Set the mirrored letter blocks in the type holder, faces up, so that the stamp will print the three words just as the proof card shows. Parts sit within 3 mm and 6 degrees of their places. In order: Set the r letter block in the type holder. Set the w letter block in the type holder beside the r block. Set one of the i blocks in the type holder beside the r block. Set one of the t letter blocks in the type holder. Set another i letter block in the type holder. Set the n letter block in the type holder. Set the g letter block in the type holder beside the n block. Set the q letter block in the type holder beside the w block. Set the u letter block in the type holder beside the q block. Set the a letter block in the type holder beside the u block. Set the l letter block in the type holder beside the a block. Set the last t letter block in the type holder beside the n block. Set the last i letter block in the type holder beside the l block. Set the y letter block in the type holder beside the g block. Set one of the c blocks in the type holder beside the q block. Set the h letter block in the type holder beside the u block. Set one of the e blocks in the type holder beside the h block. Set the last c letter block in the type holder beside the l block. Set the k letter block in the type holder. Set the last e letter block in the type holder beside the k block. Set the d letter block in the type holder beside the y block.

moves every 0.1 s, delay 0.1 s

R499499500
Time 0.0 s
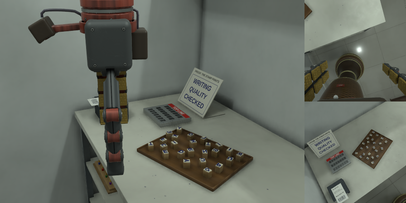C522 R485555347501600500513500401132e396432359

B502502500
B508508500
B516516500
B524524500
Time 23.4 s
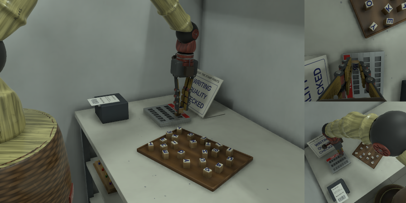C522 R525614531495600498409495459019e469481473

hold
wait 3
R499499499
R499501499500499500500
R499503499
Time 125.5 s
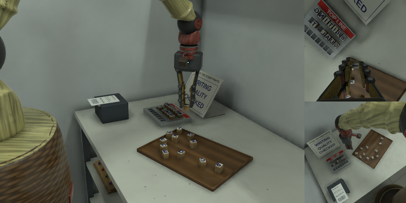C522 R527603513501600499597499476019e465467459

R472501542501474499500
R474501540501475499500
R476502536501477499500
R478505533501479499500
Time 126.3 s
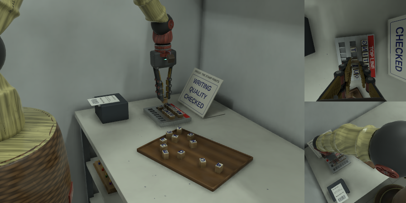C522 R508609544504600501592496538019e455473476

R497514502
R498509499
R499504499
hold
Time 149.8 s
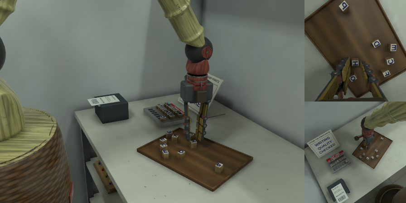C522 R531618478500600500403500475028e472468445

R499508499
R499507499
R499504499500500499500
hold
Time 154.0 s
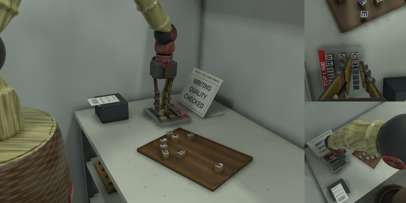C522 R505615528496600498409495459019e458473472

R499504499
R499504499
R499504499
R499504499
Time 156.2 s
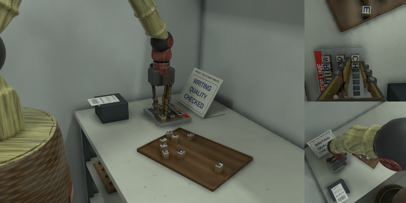C522 R505621528500600500409500458024e458475473

R501478494500500499504
R503472485
R505474471500500500500
R508483459
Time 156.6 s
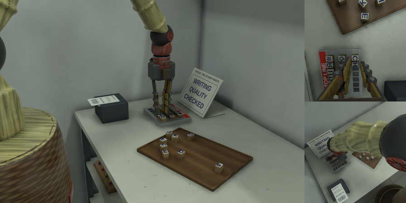C522 R506614525501600500409500458024e457470469

R509493452
R509498453
R508501457
R506505463
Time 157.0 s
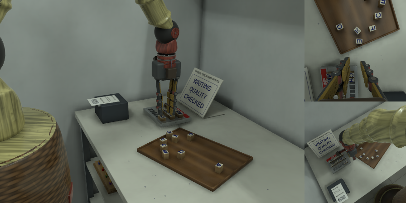C522 R510610507500600500409500458028e458463459

R504509471500499500500
R502513481
R501514489
R500511496499500500500
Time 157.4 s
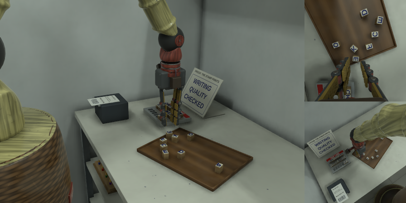C522 R512614495500600501410500457028e460463454

R500506499
R499502499
hold
hold
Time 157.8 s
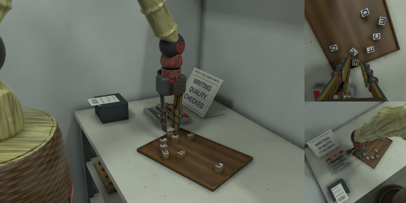C522 R512618494500600500410500457028e462465455

hold
R499502499
R499507499
R498509499
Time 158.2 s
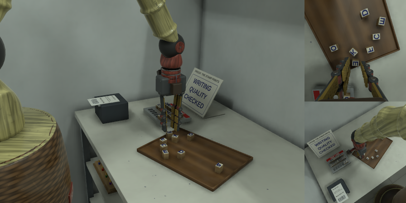C522 R512618494500600500410500457028e462466455

R499507499
R499503499
hold
hold
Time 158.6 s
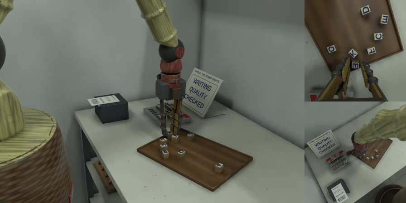C522 R512622494500600500410500457028e464468456

R499498498500500500481
hold
hold
hold
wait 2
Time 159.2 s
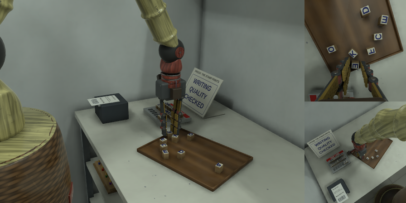C522 R512622494500600500410500457026e464468456

hold
hold
hold
hold
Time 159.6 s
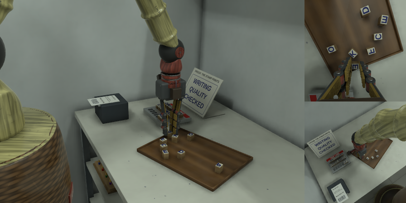C522 R512622494500600500410500457019e464468456

R499493499
R499484499
R498473505
R496464514
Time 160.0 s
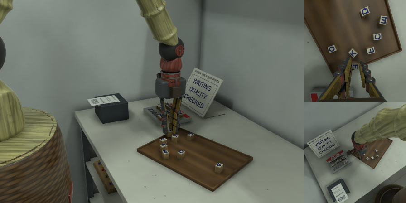C522 R512620494500600500410500457019e463466455

R492466528
R489477542500501500500
R487491551
R488497553500501501500
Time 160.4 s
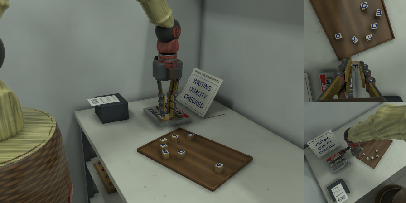C522 R509607505500600500409500458019e457461457

R489500548500501502500
R490502541500500502500
R492507532500500502500
R494512522501500502500
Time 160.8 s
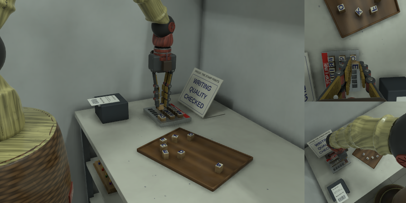C522 R505608526498600498409497458019e455467469

R497514511501501502500
R499512503
R500507500500500500500
hold
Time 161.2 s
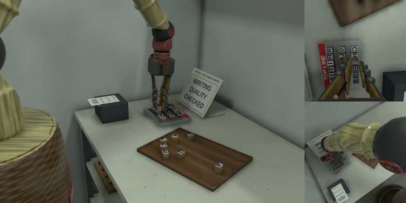C522 R504614533495600498409495459019e457473474

hold
hold
hold
R499498498
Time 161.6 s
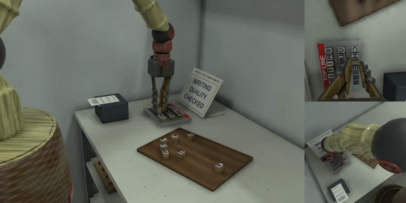C522 R503615533496600498409495459019e457474474

R499498497500499500500
R500499496500498500500
R500501497
R500503498
R499504499
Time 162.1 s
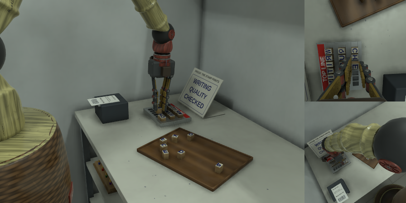C522 R504615532496600497410495457019e458474474

R499503499
R499503499501500500500
R499503499
R499504498
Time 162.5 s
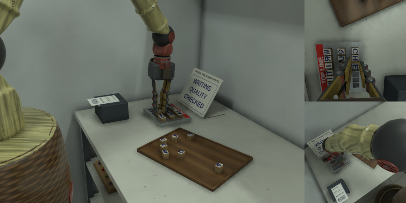C522 R504617532496600498410495457019e458475475

R500503499
R499503499501500499500
R498503499501500497500
R498504498502500496500
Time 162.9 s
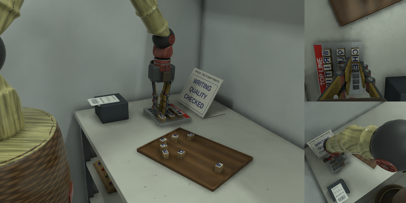C522 R504619532496600498410495457019e459476475

R498505498502500497500
R500499499500500500500
R501499500499500502500
hold
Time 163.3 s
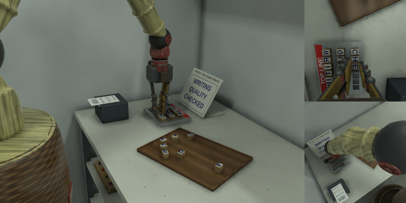C522 R503619532499600500410499457019e458476475

R500499499
hold
hold
hold
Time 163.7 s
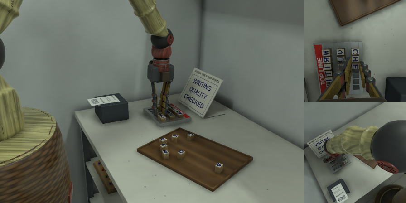C522 R504619532497600499410497457019e458476475

R500501499
R500503499501500498500
R499504499502500496500
R499505499502499496500
R499505499502500497500
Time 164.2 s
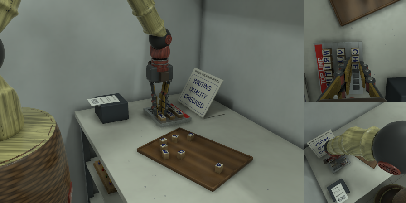C522 R503619532500600500410500457019e457476475

R500505499
R500505499501500499500
hold
hold
R500502499500500500500
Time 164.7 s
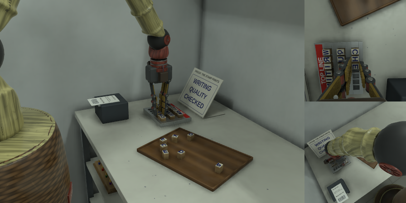C522 R503620532501600500410501457019e457475475

R500493499499500501500
R500489499499500502500
R501486500499500503500
R500488499
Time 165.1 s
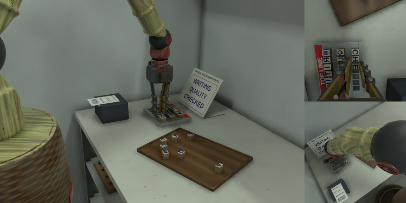C522 R504619532499600499410499457019e457475475

hold
hold
hold
hold
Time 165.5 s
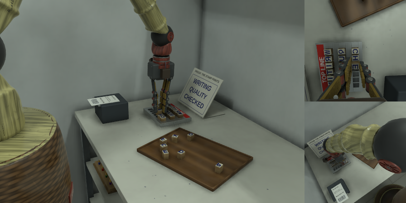C522 R504617532497600498410497457019e457474474

R500500500
R499501500
R499502499
R499502499
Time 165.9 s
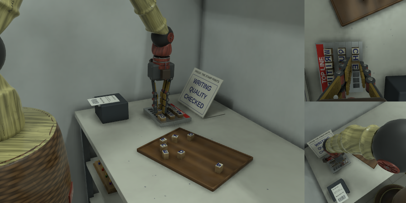C522 R504618532497600498410497457019e458475475

R499502499
R499502499
R499502498501501499500
R499504498501501498500
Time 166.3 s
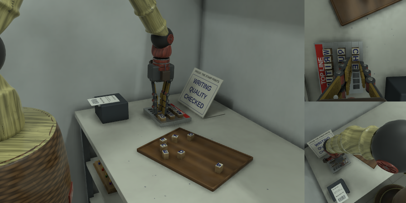C522 R504619532497600499410497457019e458476475

R498505498501500497500
R498504499501500497500
R498500499502500497500
R499499499
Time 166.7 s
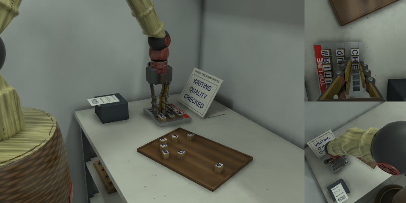C522 R503621532501600500409501458019e457476475

hold
hold
R499499499500500500514
R499499499500500500505
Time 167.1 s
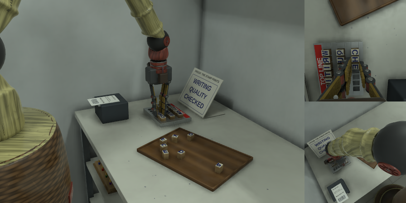C522 R503621532502600501409502458019e457475475

hold
hold
hold
R499498499
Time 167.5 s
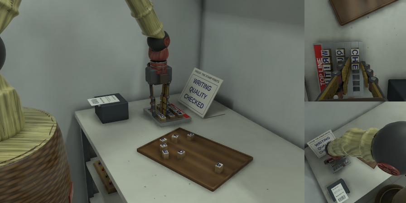C522 R503621532501600500409501458031e457476475

hold
hold
R499495499
R499487499
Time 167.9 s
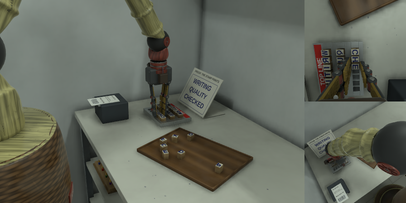C522 R503621532502600501409502458024e457476475

R499477495500500500504
R500468484
R501467470500499500500
R502476456500498500500
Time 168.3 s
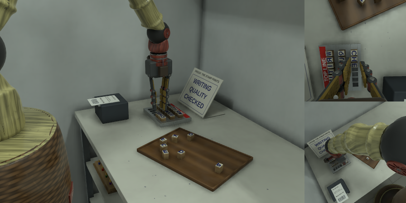C522 R503612528502600501410502457024e455470471

R502487447
R502494444499498501500
R503497444
R503499444499498500500
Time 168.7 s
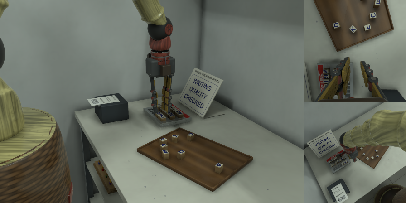C522 R505607506501600501411502455028e453460458

R502500445499498500500
R502501448500498500500
R501505452500498500500
R501510458
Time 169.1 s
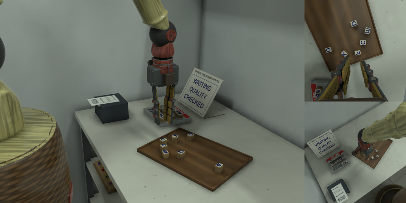C522 R506608484501600502412502452028e454455447

R502513466499499500500
R501517477
R501518487
R499515494
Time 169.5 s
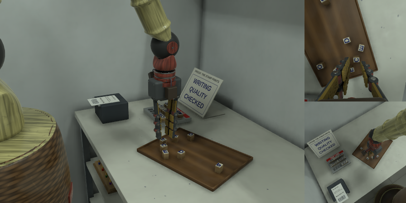C522 R507614472501600501413501451028e457457441

R499509497
R499503499
hold
hold
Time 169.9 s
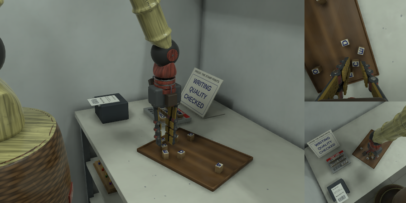C522 R507618471501600501413501451028e460460442

R499502499
R499506499
R499508499
R499507499500500500481
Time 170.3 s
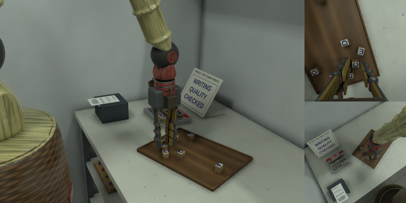C522 R507620471501600501413501451028e461461443

hold
hold
R499498499
hold
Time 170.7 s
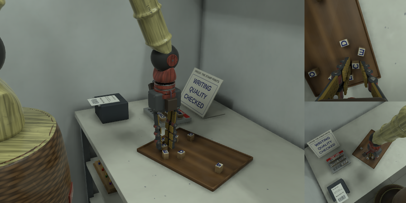C522 R507622471501600501413501451024e462462443

hold
hold
hold
R499497499
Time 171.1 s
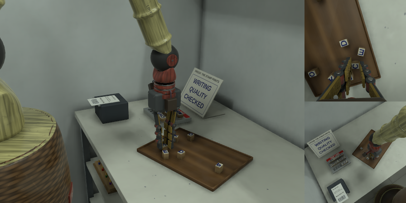C522 R507622471501600501413501451019e462462443

R499490499
R499480500500498500500
R498468504500492500500
R498462510500485500500
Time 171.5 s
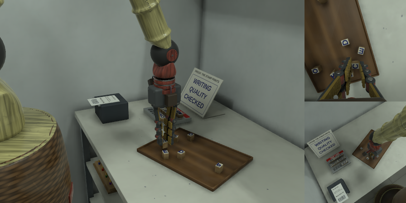C522 R507617471501600501414501449019e460459442

R498467519499474500500
R497478526499465500500
R497488530499461500500
R497492530500460501500
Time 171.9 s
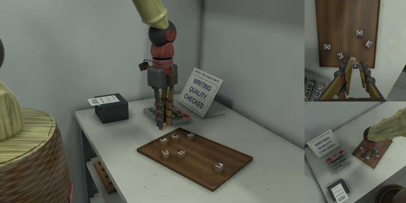C522 R506605480502600500441501419019e453453443

R497495529500460501500
R497496528501460500500
R496498528501460500500
R496498529500460500500
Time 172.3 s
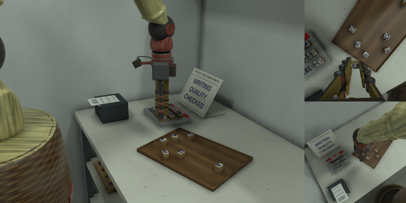C522 R505604493501600500496500400019e452454449

R496498529500460500500
R497499529500460500500
R497498529500460499500
R496498529499460499500
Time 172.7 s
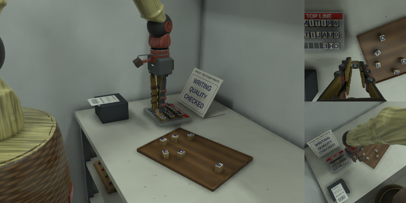C522 R504604506501600500552499415019e452457455

R496498530499460499500
R496499529500460499500
R496499528500460499500
R497498528500461499500
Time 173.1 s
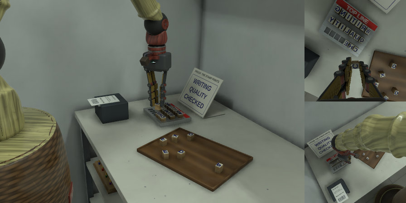C522 R502604519503600499591497458019e451460462

R496500529500461499500
R497503529500461499500
R496508525500464499500
R497510521501469499500
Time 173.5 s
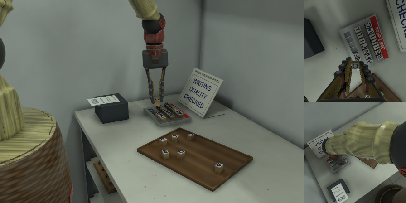C522 R501606531505600500599495514019e451464469

R498513514502478499500
R498515508501487499500
R499514503501494499500
R499510500
